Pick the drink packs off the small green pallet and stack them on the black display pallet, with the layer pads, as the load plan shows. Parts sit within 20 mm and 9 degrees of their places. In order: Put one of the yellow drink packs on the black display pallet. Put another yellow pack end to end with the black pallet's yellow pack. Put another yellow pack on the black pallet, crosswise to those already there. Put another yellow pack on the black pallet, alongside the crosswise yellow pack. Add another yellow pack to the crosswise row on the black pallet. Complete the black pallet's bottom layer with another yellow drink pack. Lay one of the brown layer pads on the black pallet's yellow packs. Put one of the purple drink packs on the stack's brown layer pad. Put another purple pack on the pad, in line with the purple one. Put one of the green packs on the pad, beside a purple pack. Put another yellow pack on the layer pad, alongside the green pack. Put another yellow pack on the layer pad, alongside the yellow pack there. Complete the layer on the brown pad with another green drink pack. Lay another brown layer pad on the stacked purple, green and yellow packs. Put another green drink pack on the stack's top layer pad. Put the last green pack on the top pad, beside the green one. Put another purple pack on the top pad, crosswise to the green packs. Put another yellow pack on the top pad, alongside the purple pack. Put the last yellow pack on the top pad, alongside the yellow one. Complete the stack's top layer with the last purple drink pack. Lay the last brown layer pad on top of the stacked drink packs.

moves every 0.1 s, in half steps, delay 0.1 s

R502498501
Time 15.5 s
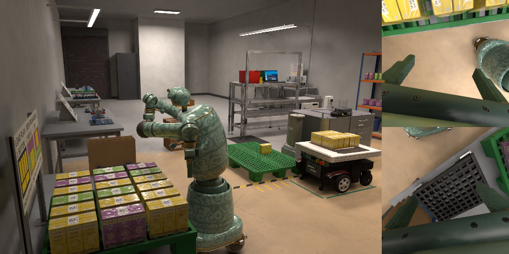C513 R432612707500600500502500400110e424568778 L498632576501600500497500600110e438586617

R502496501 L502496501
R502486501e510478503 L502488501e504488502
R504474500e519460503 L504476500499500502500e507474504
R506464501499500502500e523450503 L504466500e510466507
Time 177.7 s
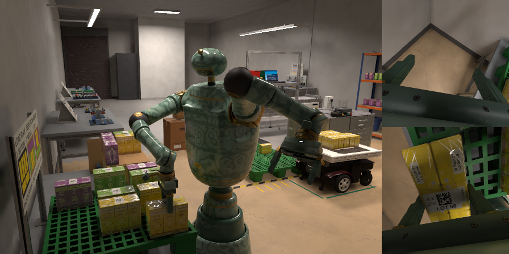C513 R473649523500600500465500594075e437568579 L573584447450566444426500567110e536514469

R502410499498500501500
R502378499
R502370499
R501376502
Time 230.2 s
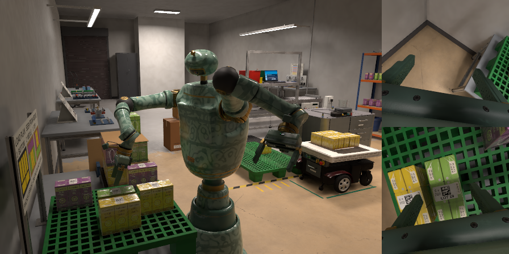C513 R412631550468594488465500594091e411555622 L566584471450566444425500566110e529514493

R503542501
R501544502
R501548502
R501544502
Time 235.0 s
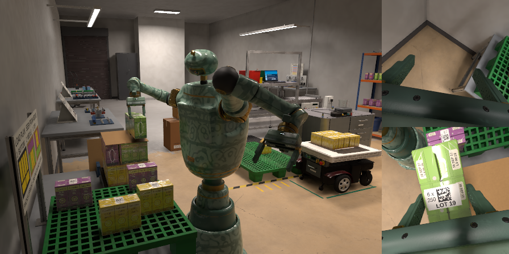C513 R416584685513594469407500463075e466560734 L566584471450566444425501567110e529514493

R499488519
R500488504500500500500
R502488499
hold
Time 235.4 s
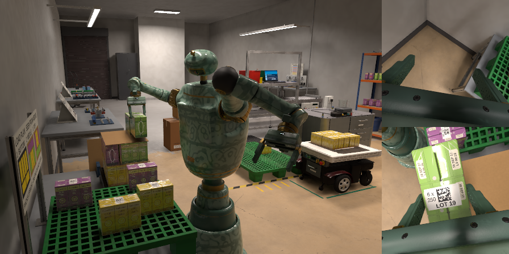C513 R416584688513594469407501463075e469560734 L566584471450566444425501566110e529514493

hold
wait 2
R504488498
hold
hold
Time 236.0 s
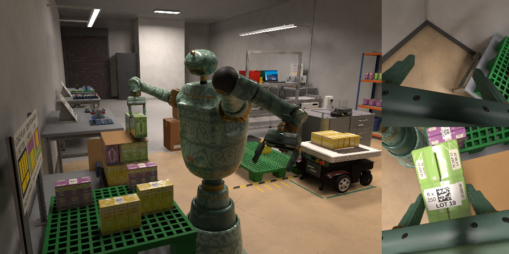C513 R416584688513594469407500463075e469559734 L566584471450566444425501566110e529514493

hold
R499502510498500501500
R494514517
R494518517
R497516511
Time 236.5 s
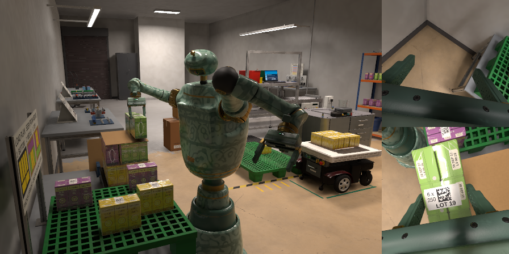C513 R415586690512594468407500463075e471560734 L566584471450566444425501567110e529514493

R500514504
R503518501500500500510
R502508499498500501506
R502506499
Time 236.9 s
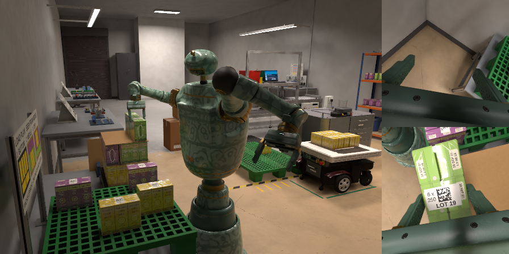C513 R415591691512594468407500463085e472561734 L566584471450566444425501566110e529514493

R501500502500500500500
R501500502
hold
hold
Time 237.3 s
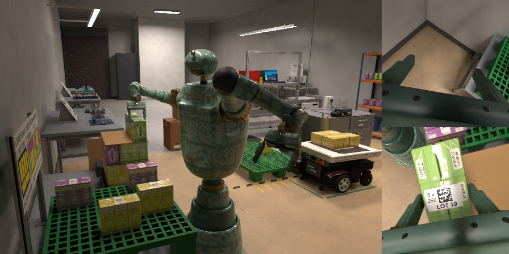C513 R415592691512594468407499463081e472561734 L566584471450566444425500566110e529514493

hold
hold
R498500501
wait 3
R500474500500504500500e493500499
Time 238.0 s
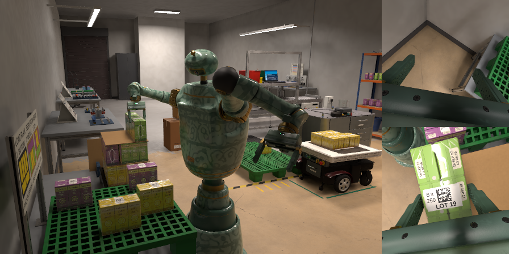C513 R415592691512594468407499463081e472561734 L566584471450566444425500566110e529514493

R498450496500510500500e484494500
R484434479500516500500e462488498
R469430456500518500500
R452446430499522498500
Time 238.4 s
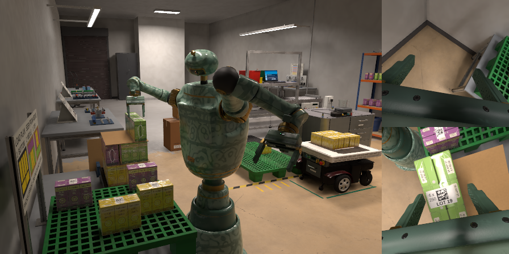C513 R412581689509594467404499471081e468560734 L566584471450566444425500566110e529514493

R439472415499526498503
R433498411498528501500e416498469
R430514411498530501500e424498466
R429526416498532501500
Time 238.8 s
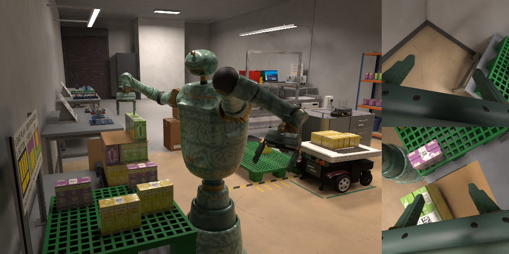C513 R399577671504594466401500490084e451558729 L566584471450566444425500567110e529514493

R428534419499536503504
R429542425499538503500
R429544430498538501500
R433548432498540501500
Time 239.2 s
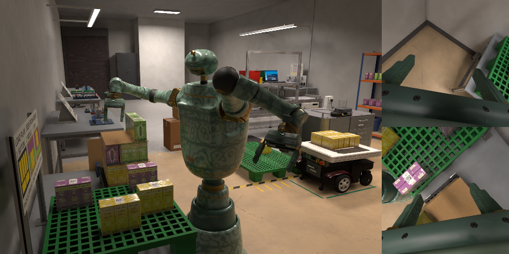C513 R384585654495594467401500516088e437553722 L566584471450566444425500566110e529514493

R436548435497540504503
R439548435497540504500
R443548433498538501500
R445550430498538501500
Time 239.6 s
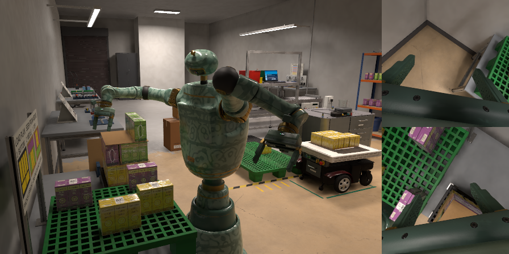C513 R370595640485594469410500544091e426547713 L566584471450566444425500566110e529514493

R449550425499540503500e447482433
R456552419499540503500e448484422
R462554414498538501500e451490415
R475554409498536501500
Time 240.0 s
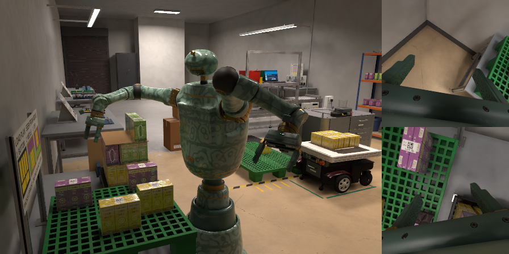C513 R360606624477594475426500567091e415543698 L566584471450566444425501566110e529514493

R484552404498536501500
R487552402499532503500
R488552399499528503500
R489552401498526501500
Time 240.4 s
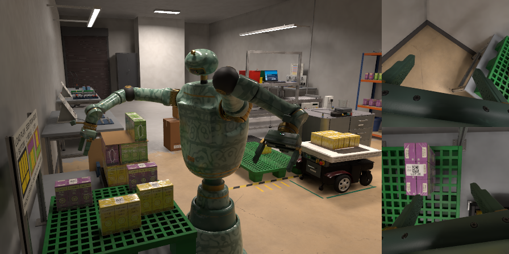C513 R355617604472594481445500583091e406544677 L566584471450566444425501566110e529514493

R489550406498524501500
R489546415501520502500
R491540425501516502500
R492530445498512501500
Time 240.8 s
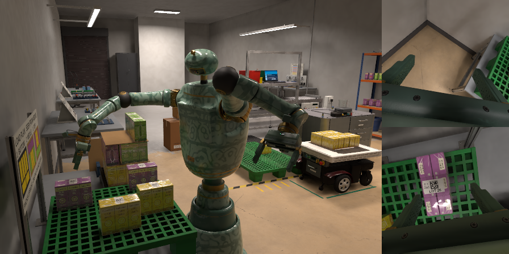C513 R353627584469594487459500591091e403551654 L566584471451566444425501566110e529514493

R494520464498508501500
R496510484
R500504496
hold
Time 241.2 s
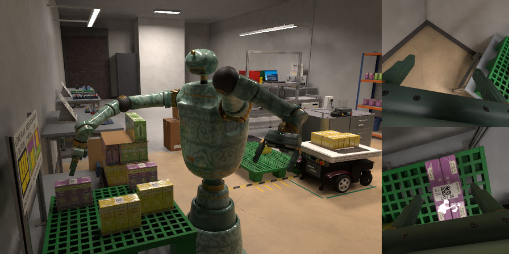C513 R352631578469594488464500593091e404555643 L566584471450566444425501566110e529514493

hold
R501514502
R503530501
R503542501
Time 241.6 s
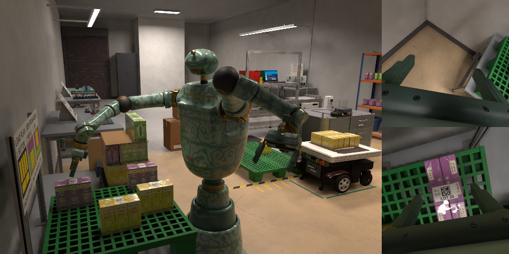C513 R352633578468594487464500593091e405556643 L566584471450566444425500566110e529514493

R503546501
R502546499
R502542499
R501534502
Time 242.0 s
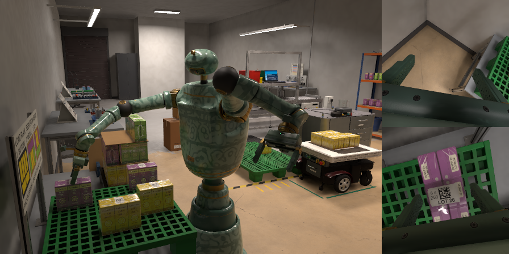C513 R352643578468594488464500593091e406562640 L566584471450566444425500566110e529514493

R501524502
R500512500499500503500
hold
hold
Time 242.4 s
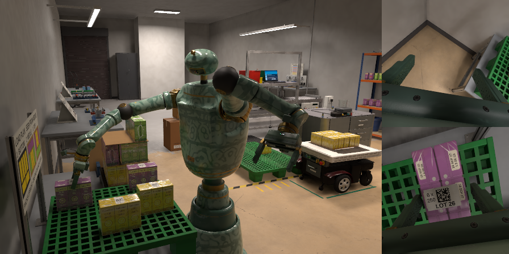C513 R352648578467594487464500593091e407566639 L566584471450566444425500566110e529514493

R501498502500500500472
hold
hold
hold
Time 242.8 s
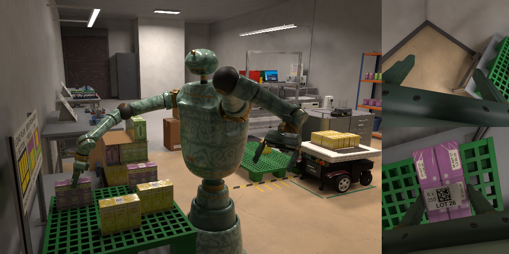C513 R352648578467594487463500593074e407565639 L566584471450566444425500566110e529514493

R500494500
R500476500
R499448503
R498408505
R499384510
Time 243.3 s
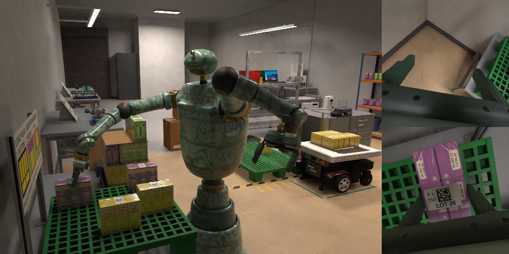C513 R352645578469594488464500593075e406563640 L565584471451566444425501567110e529514493

R497378536
R494392563
R488406582e492440584
R488416586e500452587
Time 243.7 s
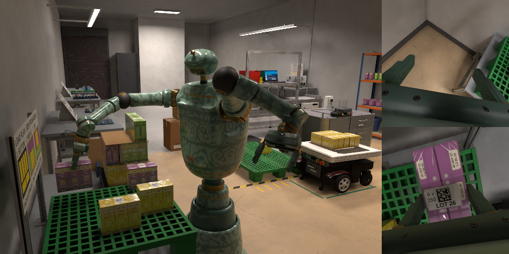C513 R351624586468594488463500593075e403550652 L566584471450566444425500567110e529514493

R489420588e507458587
R490422590e514462588
R489424593499500503500
R490426594
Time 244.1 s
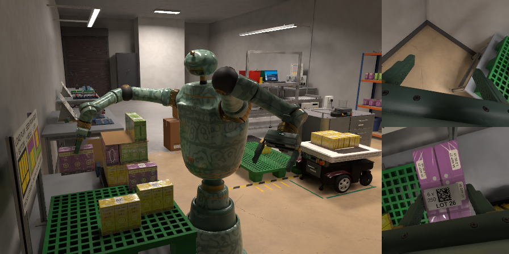C513 R349610605469594488463500593075e404541671 L566584471450566444425501567110e529514493

R490428594
R491430596
R492432598
R495436599
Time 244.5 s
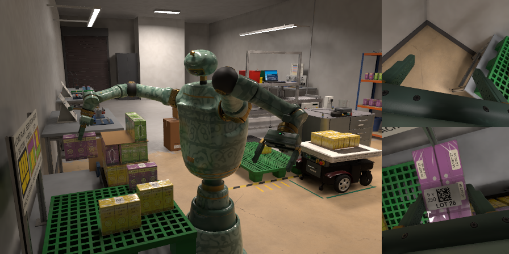C513 R347599625469594488463499593075e410538687 L566584471450566444425501567110e529514493

R496440600
R497444602
R501450605
R505456605
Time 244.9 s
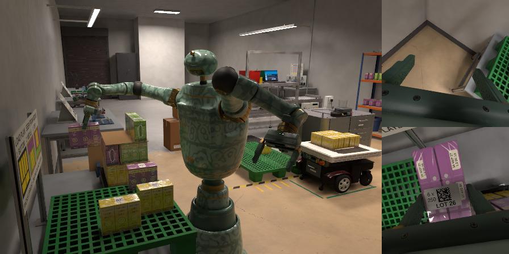C513 R346589647469594488463500593075e417539702 L566584471450566444425501567110e529514493

R509462607
R513468607
R518474607
R522476607
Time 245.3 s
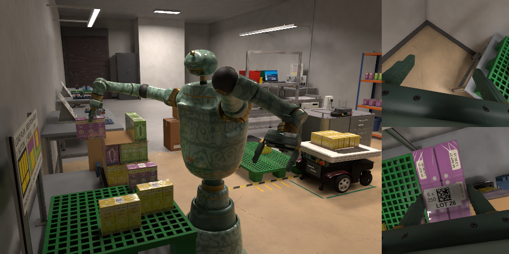C513 R347584670469594488463500593075e426545713 L566584471450566444425501567110e529514493

R526480605
R527484606
R527484606
R527486606
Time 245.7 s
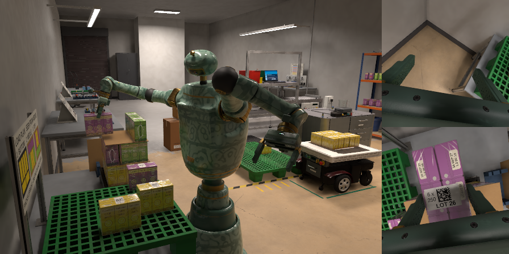C513 R352583694469594488463500593075e435553721 L566584471450566444425501567110e529514493

R526488605e532528517
R525488603e527524512
R519486592
R514488579
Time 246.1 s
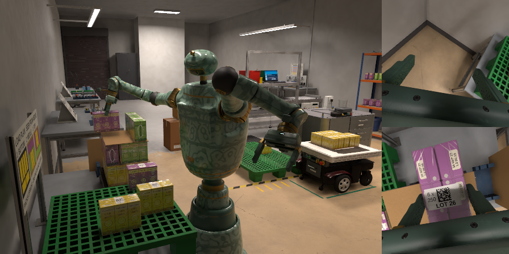C513 R358584716469594487463501593075e442558725 L566584471450566444425501567110e529514493

R511488558
R509486536
R504484516
hold
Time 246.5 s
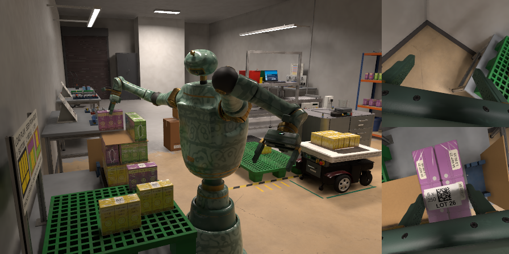C513 R360585730469594487463501593075e444558726 L566584471450566444425501567110e529514493

hold
hold
hold
hold
R504486495
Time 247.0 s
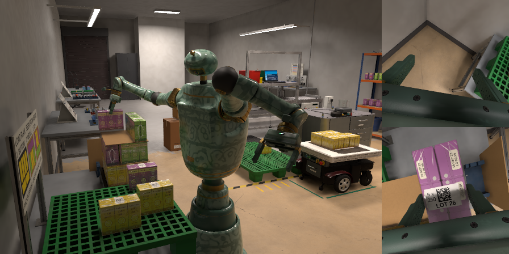C513 R360584731468594487463501593075e443558726 L566584471451566444425501566110e529514493

R506484494
R507484496501500502500
hold
R504488498499500503500
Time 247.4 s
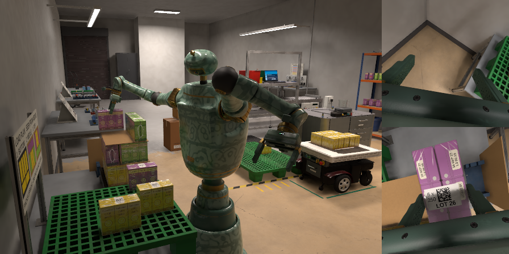C513 R360584730468594487463500593075e444558726 L566584471451566444425501566110e529514493

R504488498
R506488499
R514498504
R520510507
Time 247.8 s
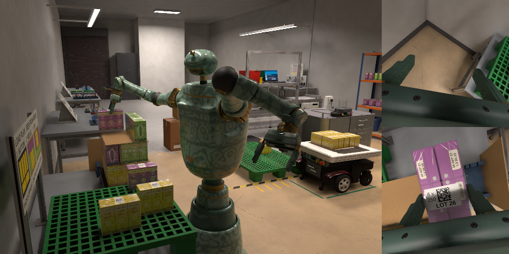C513 R360584730468594487463500593075e444558726 L566584471451566444425501566110e529514493

R522518506
R515516503
R509512500
R505516497500500500510e502514499
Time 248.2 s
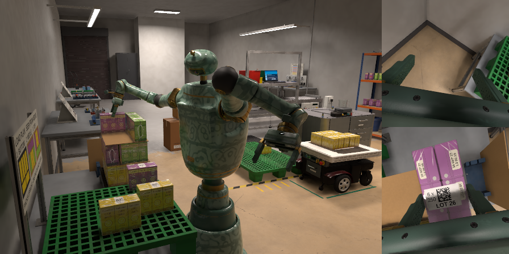C513 R363590732468594487463500593075e448562727 L566584471451566444425501566110e529514493

R504508498502500499506
R505504502
hold
hold
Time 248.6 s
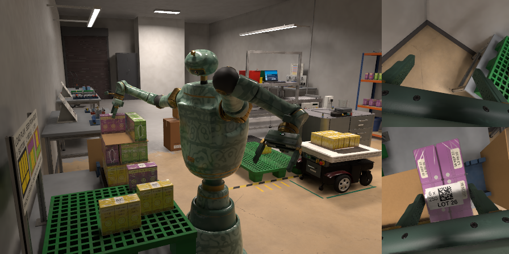C513 R363591731468594488463500593081e448563727 L566584471450566444425500566110e529514493

hold
hold
hold
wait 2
R499500503
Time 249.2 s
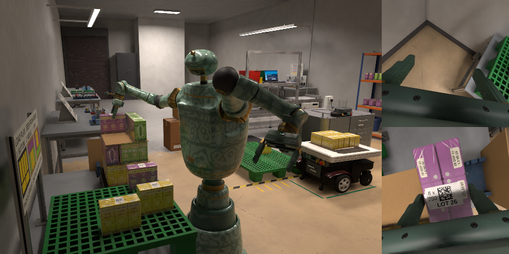C513 R363592731468594488463500593081e448564727 L566584471450566444425500566110e529514493

R497502504
R499502503
hold
hold
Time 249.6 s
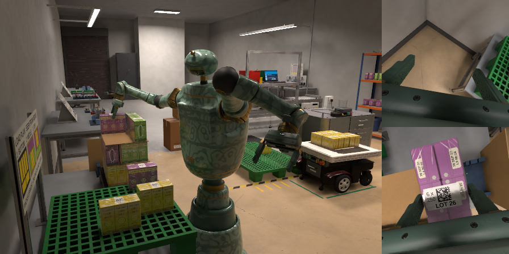C513 R363592732468594488463500593081e448563727 L566584471450566444425500566110e529514493

hold
R500476500
R502452495
R506438469
R511436441
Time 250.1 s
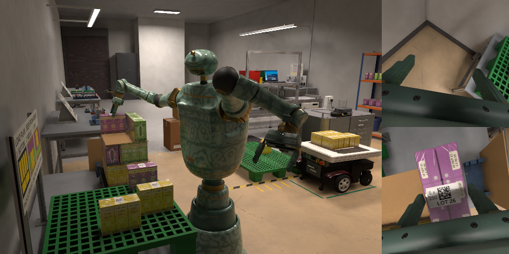C513 R363587732468594487463500593081e447561727 L566584471450566444425501566110e529514493

R514450414
R517472399500500500503
R518488392
R518496392e493508495
